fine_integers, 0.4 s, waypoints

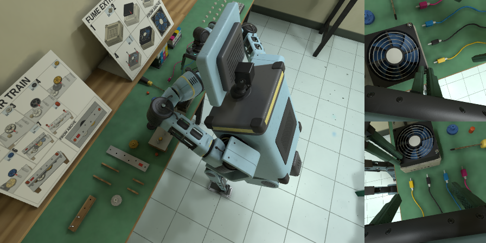R 451 -219 904, 1 50 -86, 100 0 1, 110. L 392 -113 885, 32 -19 -93, -50 -87 0, 8. Base. Camera 119 595 1892, 21 -43 -88, -90 -43 0
45104,-21907,90426,-19267,-19291,-5294,11000,39217,-11267,88467,28836,-7744,5619,777,0,0,0

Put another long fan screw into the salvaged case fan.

45104,-21917,90413,-19267,-19290,-5294,11000,39205,-11318,88207,28829,-7752,5631,0,0,-11,0
